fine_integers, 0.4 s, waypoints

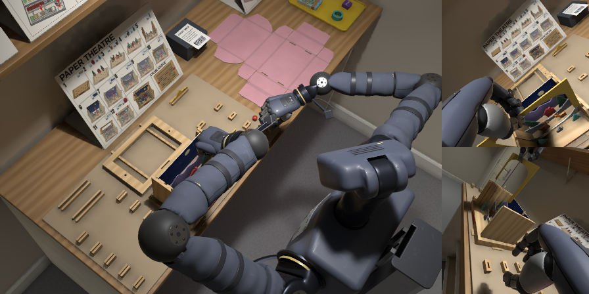R 399 -262 946, 21 37 -91, 44 79 42, 17, tips 14 24 124, 15 69 126, 6 43 74, -10 40 66, -21 39 60. L 424 2 1113, 6 1 -100, -99 9 -6, 0, tips 15 -40 124, 24 -54 125, 6 -52 126, -10 -43 56, -22 -42 51. Base. Camera 83 539 2194, 27 -45 -85, -80 -60 7
39935,-26155,94619,7510,28701,6338,1726,1450,2409,12448,1483,6932,12574,634,4338,7404,-972,4019,6566,-2146,3907,5971,42372,241,111254,-20863,22719,-500,0,1529,-3989,12397,2379,-5371,12493,632,-5209,12565,-985,-4253,5583,-2202,-4193,5080,0,0,0

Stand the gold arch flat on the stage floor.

39952,-26132,94616,7509,28703,6332,1748,1460,2388,12450,1465,6955,12572,629,4323,7398,-990,4034,6539,-2128,3905,5975,42416,194,110356,-20874,22715,-497,0,1616,-4740,12094,2238,-4995,12355,545,-4782,12319,-993,-4271,5557,-2169,-4194,5080,5,2,-2
